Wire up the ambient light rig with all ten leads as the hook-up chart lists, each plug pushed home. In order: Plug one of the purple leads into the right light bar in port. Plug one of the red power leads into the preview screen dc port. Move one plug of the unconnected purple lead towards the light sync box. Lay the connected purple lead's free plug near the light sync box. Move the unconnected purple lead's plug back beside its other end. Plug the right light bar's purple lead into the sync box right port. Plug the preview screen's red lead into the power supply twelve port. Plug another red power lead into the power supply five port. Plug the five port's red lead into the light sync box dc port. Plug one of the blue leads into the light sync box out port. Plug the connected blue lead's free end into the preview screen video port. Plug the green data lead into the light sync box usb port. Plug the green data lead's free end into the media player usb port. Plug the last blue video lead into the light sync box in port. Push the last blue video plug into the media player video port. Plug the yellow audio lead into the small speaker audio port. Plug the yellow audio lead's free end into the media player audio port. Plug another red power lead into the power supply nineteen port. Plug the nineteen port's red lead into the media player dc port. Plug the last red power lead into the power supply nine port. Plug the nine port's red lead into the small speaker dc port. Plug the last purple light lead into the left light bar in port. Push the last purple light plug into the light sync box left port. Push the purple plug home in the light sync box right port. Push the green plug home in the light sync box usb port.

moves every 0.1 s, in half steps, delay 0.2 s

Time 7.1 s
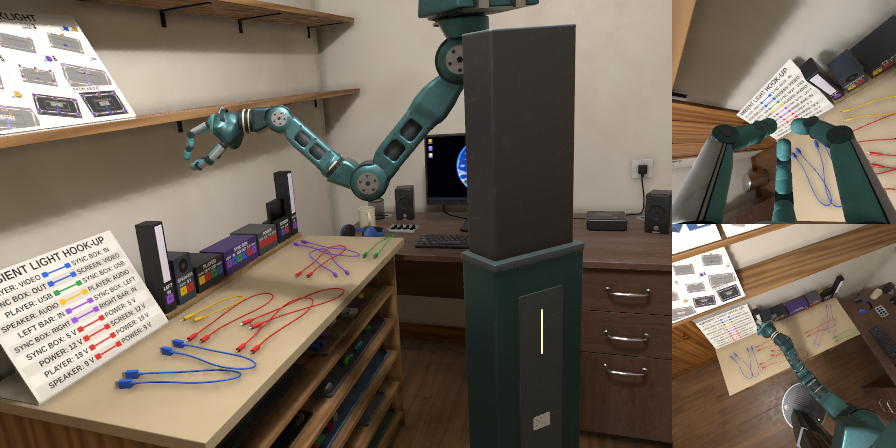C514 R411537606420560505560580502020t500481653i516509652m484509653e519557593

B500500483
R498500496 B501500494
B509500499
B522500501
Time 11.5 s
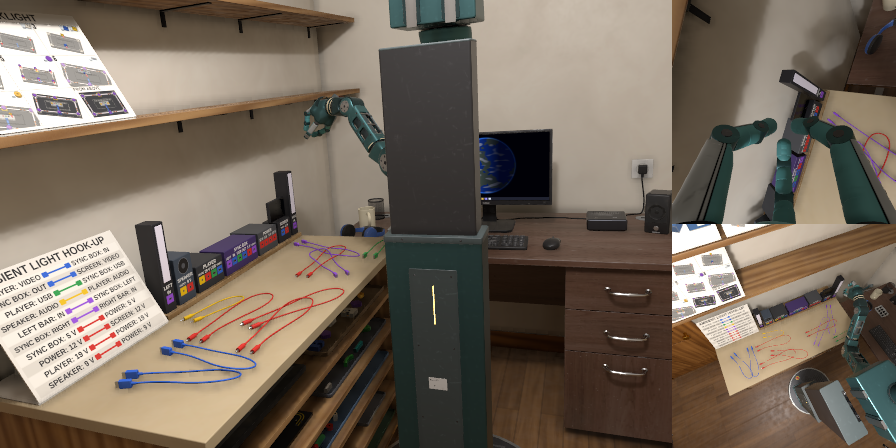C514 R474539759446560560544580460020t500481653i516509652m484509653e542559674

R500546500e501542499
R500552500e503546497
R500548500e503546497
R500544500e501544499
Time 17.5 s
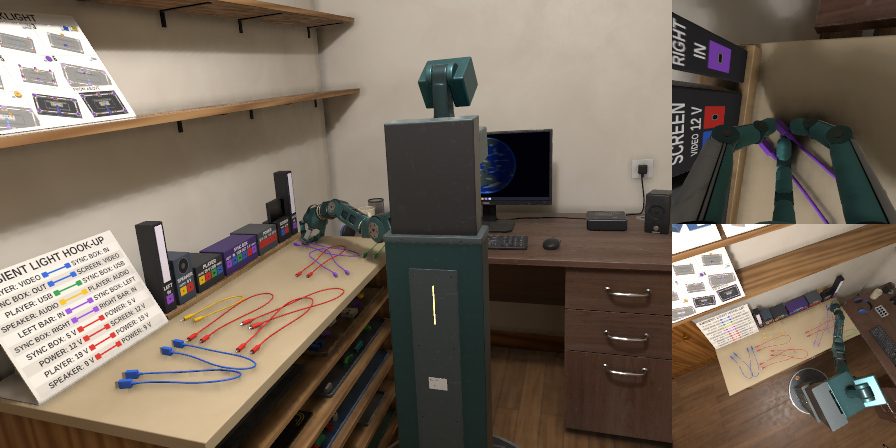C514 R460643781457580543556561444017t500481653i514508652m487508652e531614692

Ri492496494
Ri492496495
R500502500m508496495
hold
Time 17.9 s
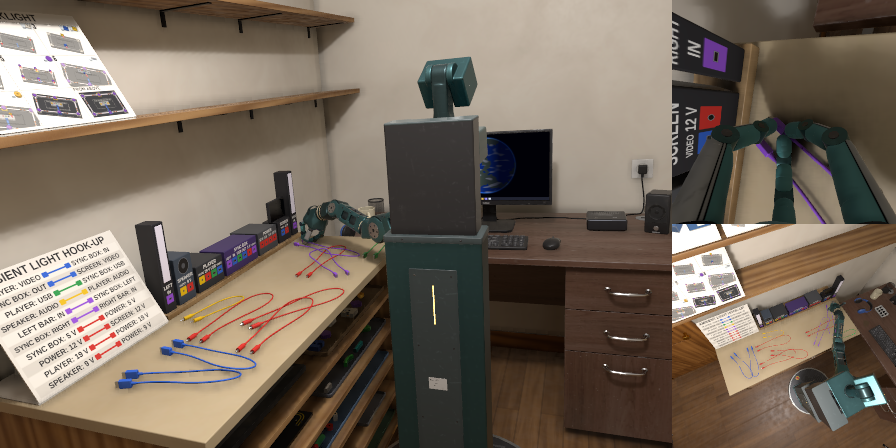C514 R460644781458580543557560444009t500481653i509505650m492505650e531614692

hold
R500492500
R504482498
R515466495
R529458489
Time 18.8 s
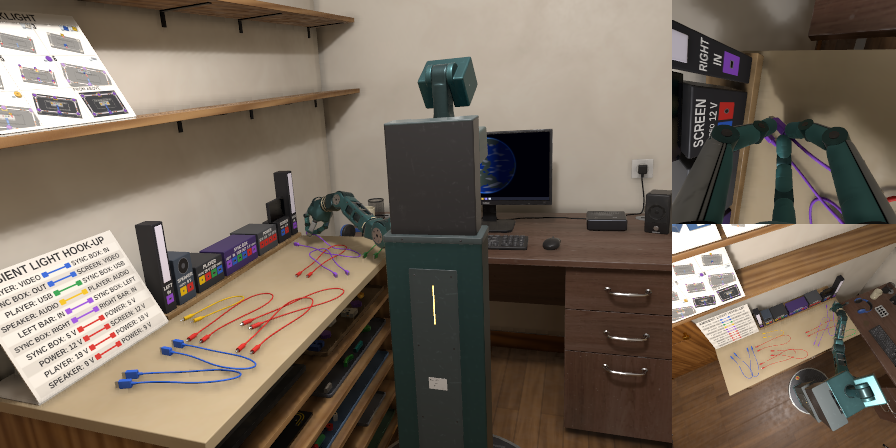C514 R466634778457580543557560444009t500481653i509505649m492505650e533618691

R521474489
R508490497
hold
R499500501
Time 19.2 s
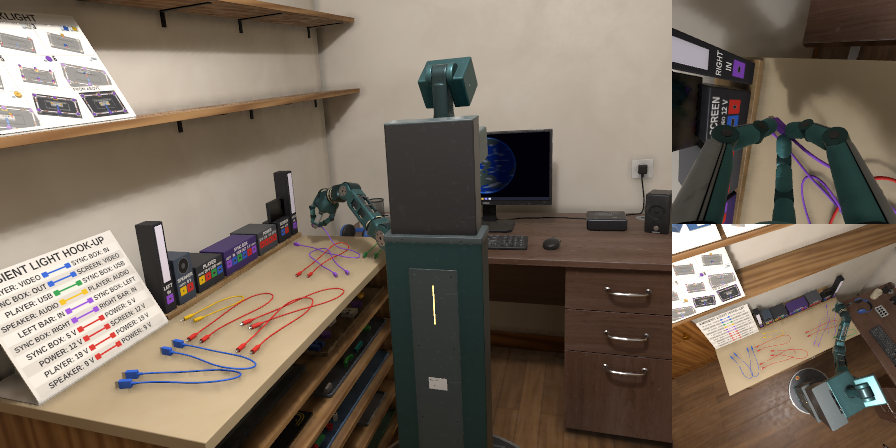C514 R471628776457580543557560444009t500481653i509505649m492505650e536621691

hold
Rt500506500i486492491m513492491
Ri485491490m515491490
hold
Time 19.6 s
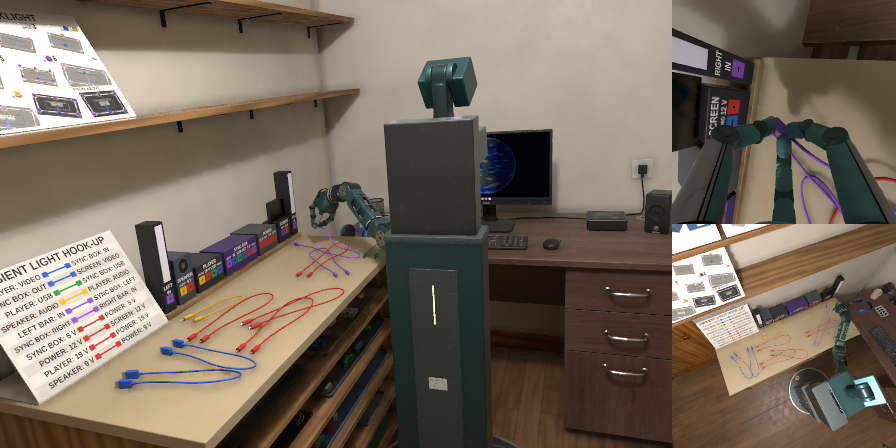C514 R471628776458580542557560443009t500482653i509505649m492505650e536621691

Rt500504500i486492490
Rt500505499m514492490
hold
Rt500505498
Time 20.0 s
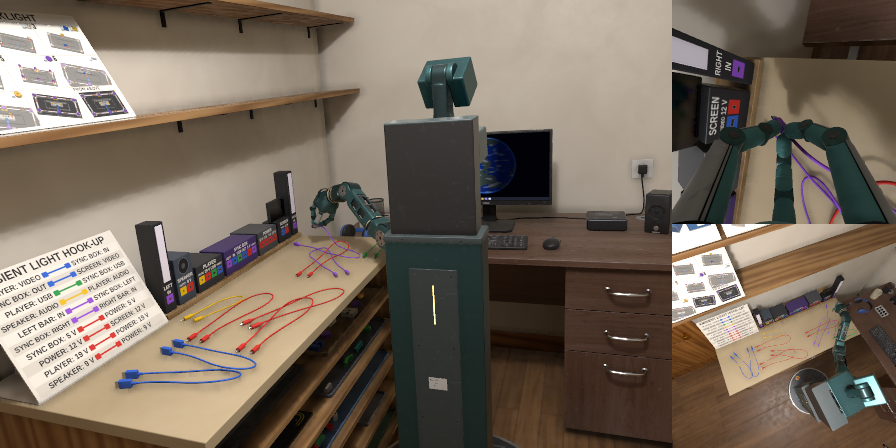C514 R471628776458580542557560444004t500487653i509505649m492504649e536621691

hold
hold
hold
hold
hold
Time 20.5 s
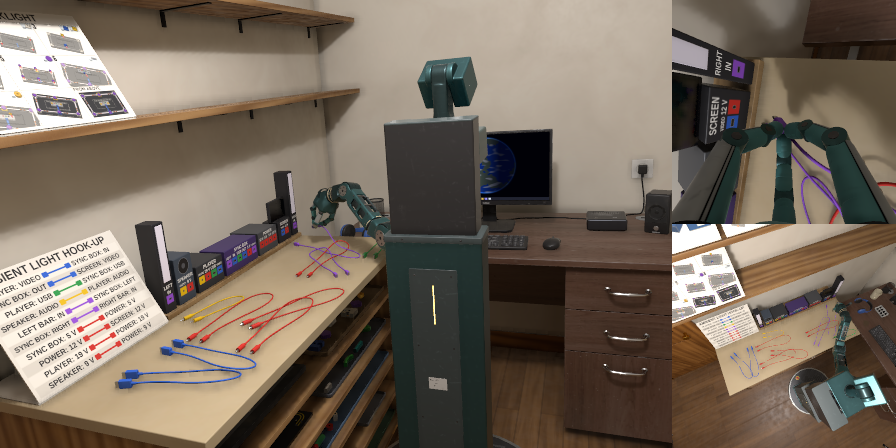C514 R471628776458580542557560444003t500490652i508505649m493504649e536621691

R500498500
hold
R501498499
hold
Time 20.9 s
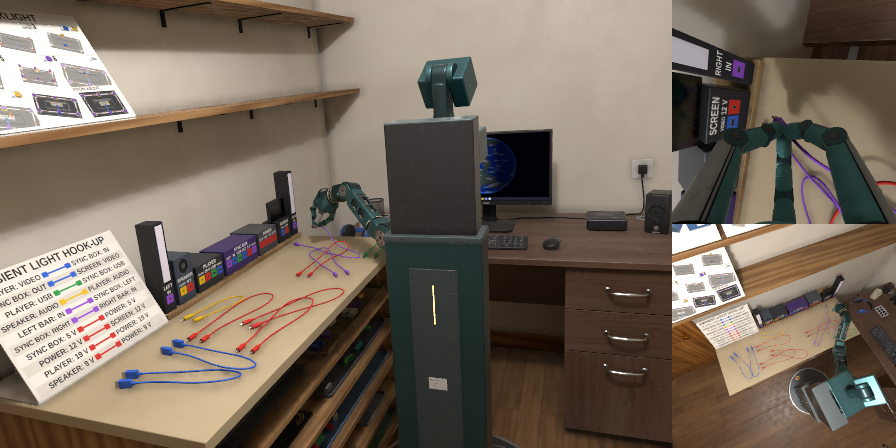C514 R471627776458580542557560444002t500490652i508505649m493504649e536621691

hold
hold
B506500500
B520500500
R502502504 B536500500
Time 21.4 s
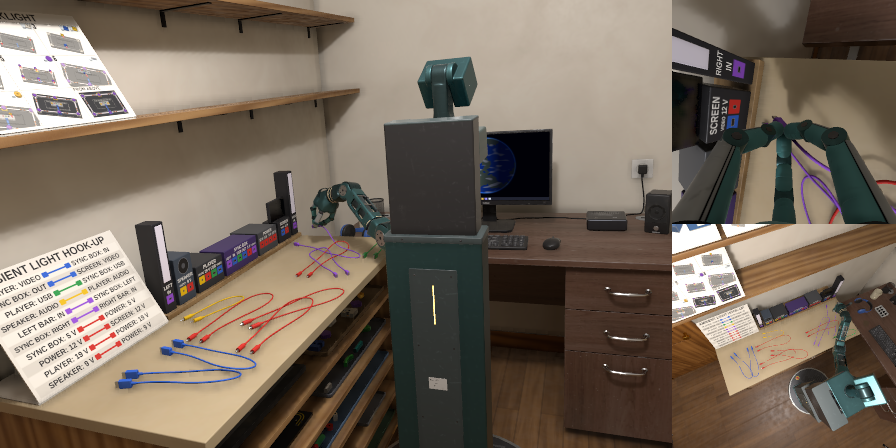C514 R471627776458580542557560444002t500490652i508505649m493504649e536621691

B545500500
B544500500
B534500500
B518500500
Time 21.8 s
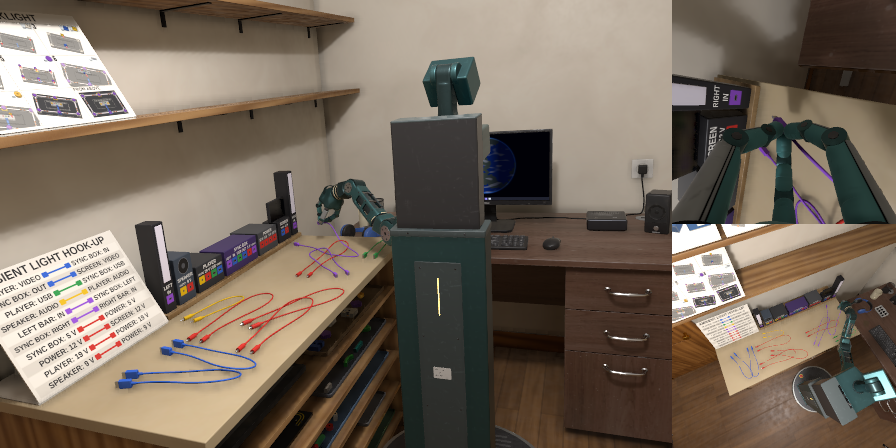C514 R477628791458580542557560443002t500490652i508505649m493504649e541621703

hold
hold
hold
hold
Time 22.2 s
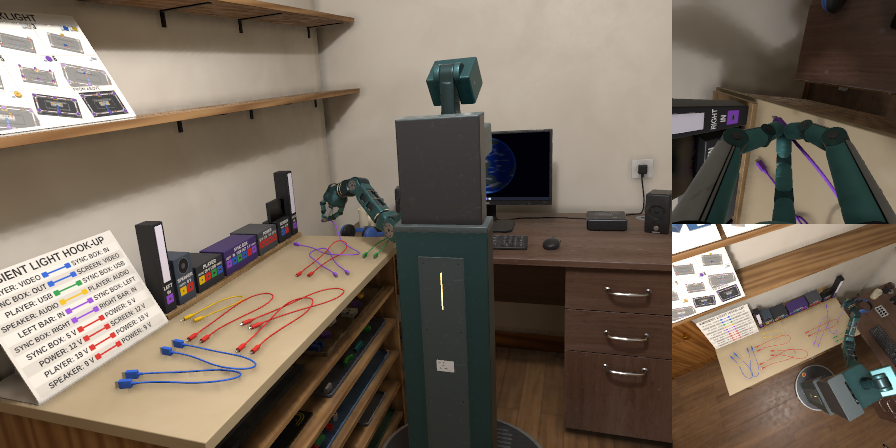C514 R480627797458580542557560443002t500490652i508505649m493504649e545621712

R494490500515486495500
R484478494534474490500
R474478490541468488500
R467486491539468487500
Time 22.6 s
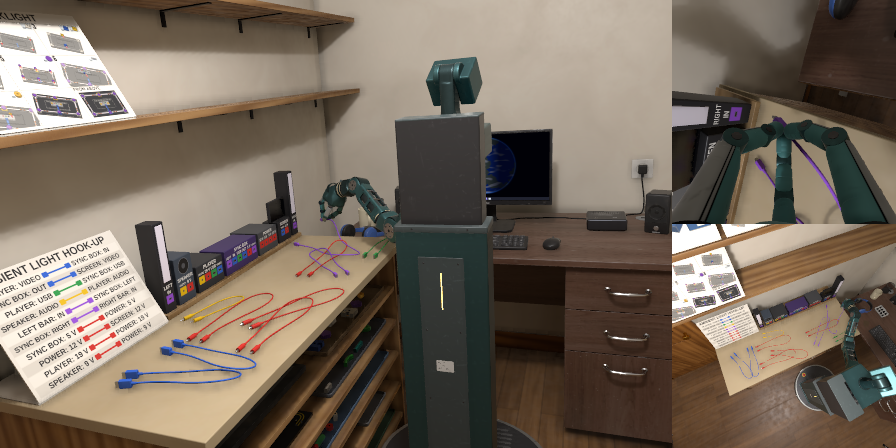C514 R479626797457578546562563453002t500490652i508505649m493504649e545621711

R463490496541468488500
R459494497539470490500
R452500502536472490500
R448506506535474489500
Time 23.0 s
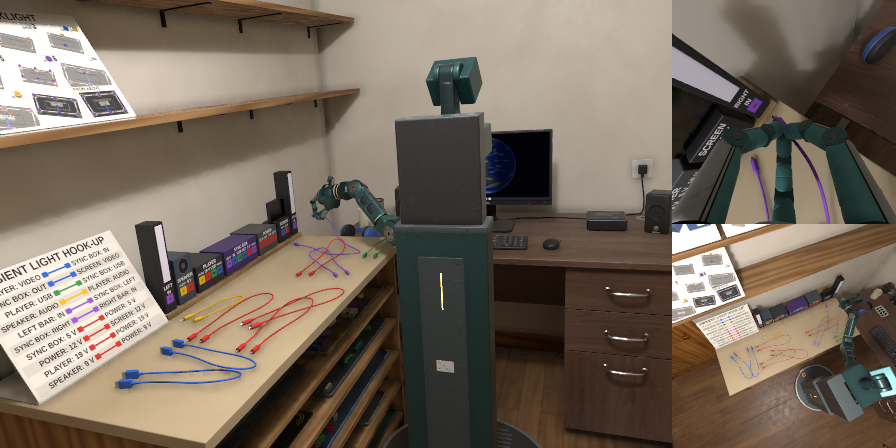C514 R471622796451566557575565489002t500490652i508505649m493504649e544623710

R462510506536482490500
R479514505541492491500
R487516502545496490500
R489518500545498490500
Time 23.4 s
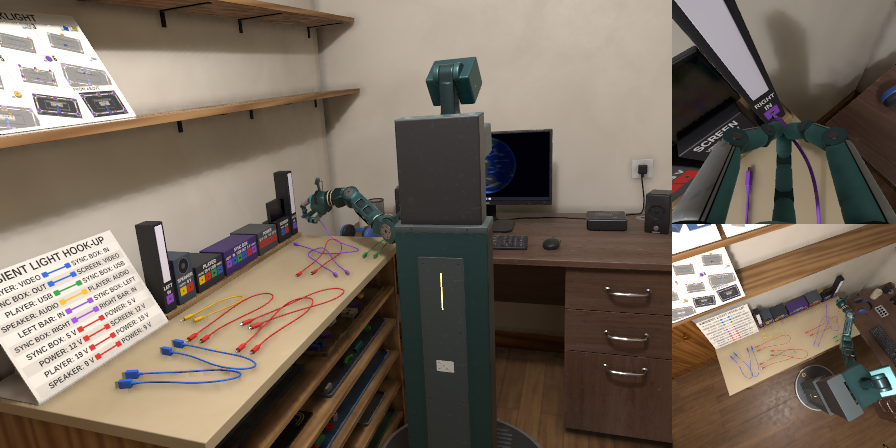C514 R462624797446554565579558517002t500490652i508505649m493504649e542621710

R489520500543500488500
R489524500543502486500
R487524502542504484500
R487526502540504480500
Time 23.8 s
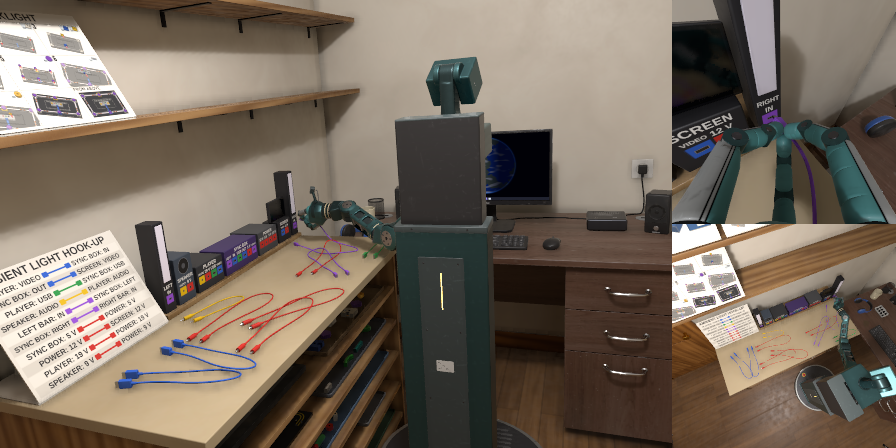C514 R459627798449534579583543535002t500490652i508505649m493504649e541626706

R486528501536504479500
R486528501530504479500
R492518503518504487500
hold
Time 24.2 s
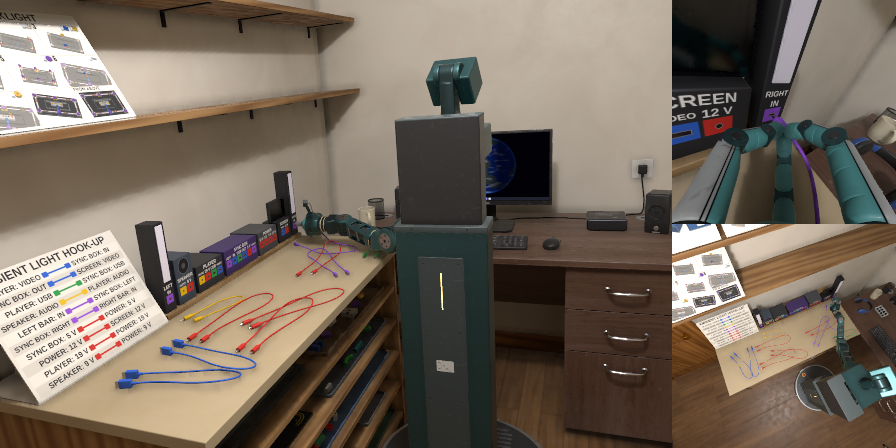C514 R456633798456517588589519541002t500490652i508505649m493504649e539627703

hold
hold
R501498501500500497500
R502498504503500494500
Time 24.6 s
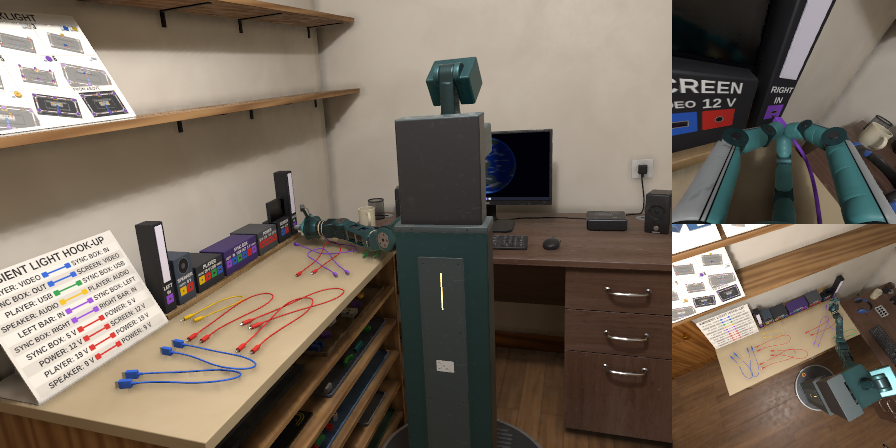C514 R456634798457514589590514541002t500490652i508505649m493504649e538626703

R500496506503500494500
R495498506
R492498506
R492500503
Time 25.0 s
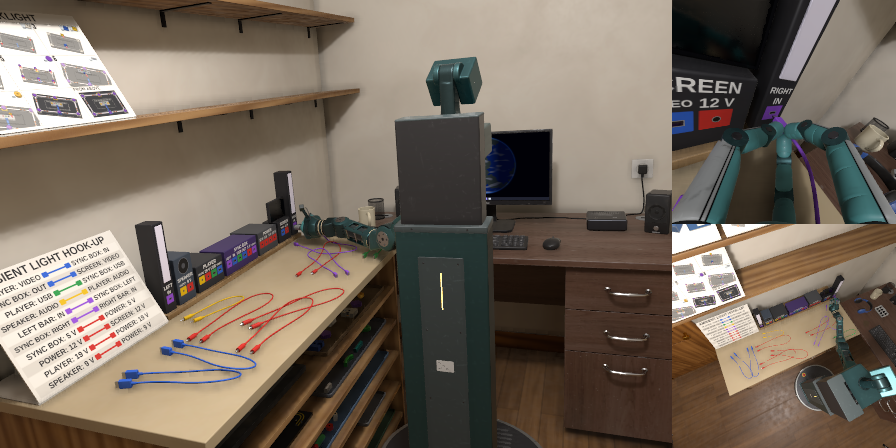C514 R456634799458515590591510541002t500490652i508505649m493504649e538625703

R492502503
R490500502
R489498503
R486500503501500499500
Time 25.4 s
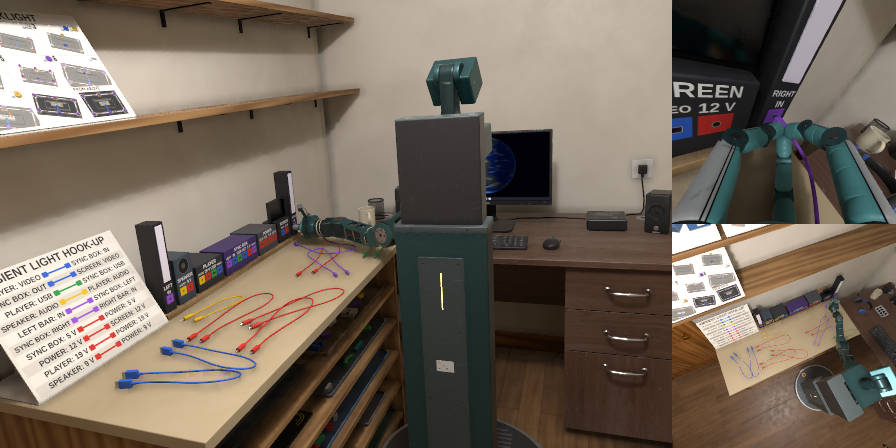C514 R454634800458515590591510541002t500491652i508505649m493504649e536622705

R483500504t500497501
R482498505t500494501
R497504503500500500500t500492502
R497506500t500492501
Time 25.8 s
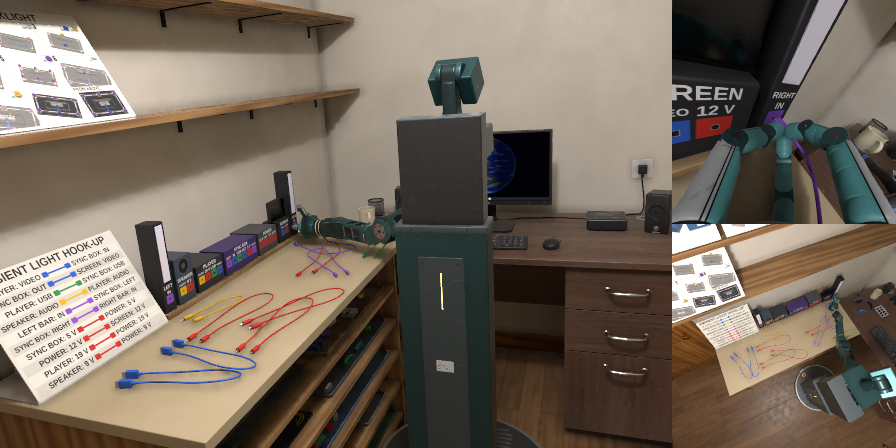C514 R454634801459514590591510540002t500490652i508505648m492504649e534619706

Rt500498500
Rt500503499
R496500499499498499500
R497502500
